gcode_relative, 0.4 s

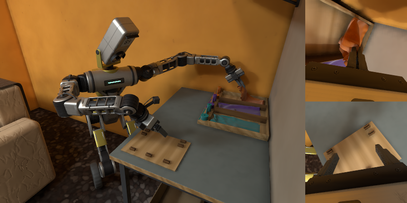R 509 64 850, -14 60 -79, 97 22 0, 100. L 347 804 862, 48 45 -75, 56 51 66, 3. Base. Camera 1123 -258 1321, -81 40 -44, 45 89 -1

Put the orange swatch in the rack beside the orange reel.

T2 G91 G1 X-22.4 Y-13.4 Z-26.9 A-5.6 B5.6 C-4.2 S4.5
